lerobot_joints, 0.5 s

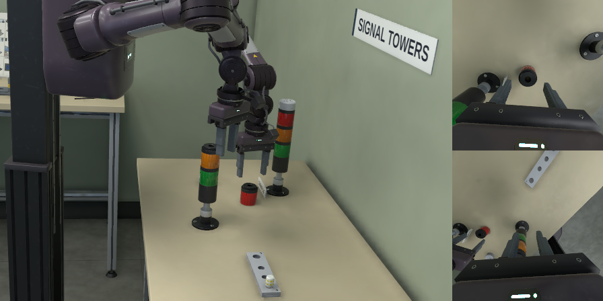R joints 113 28 -116 117 -68 11 33, 397 -87 1012, -1 0 -100, -59 -81 0, 36. L joints 95 27 -128 92 -54 3 -90, 481 151 861, 0 -1 -100, -90 -44 0, 68. Torso joints 799. Base. Camera 382 -1548 1538, 1 94 -34, 100 2 8
{"right_j1.pos": 112.6, "right_j2.pos": 28.0, "right_j3.pos": -115.7, "right_j4.pos": 117.5, "right_j5.pos": -67.8, "right_j6.pos": 11.1, "right_j7.pos": 33.3, "right_grip.pos": 33, "left_j1.pos": 94.8, "left_j2.pos": 26.9, "left_j3.pos": -127.5, "left_j4.pos": 91.6, "left_j5.pos": -54.2, "left_j6.pos": 3.3, "left_j7.pos": -89.6, "left_grip.pos": 62, "t1.pos": 798.9, "forward.pos": 0.0, "left.pos": 0.0, "turn_left.pos": 0.0}

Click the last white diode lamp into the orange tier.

{"right_j1.pos": 108.8, "right_j2.pos": 41.2, "right_j3.pos": -126.2, "right_j4.pos": 107.6, "right_j5.pos": -63.4, "right_j6.pos": 6.2, "right_j7.pos": 8.5, "right_grip.pos": 33, "left_j1.pos": 94.9, "left_j2.pos": 26.9, "left_j3.pos": -127.5, "left_j4.pos": 91.6, "left_j5.pos": -54.2, "left_j6.pos": 3.3, "left_j7.pos": -89.6, "left_grip.pos": 62, "t1.pos": 798.9, "forward.pos": 0.0, "left.pos": 0.0, "turn_left.pos": 0.0}
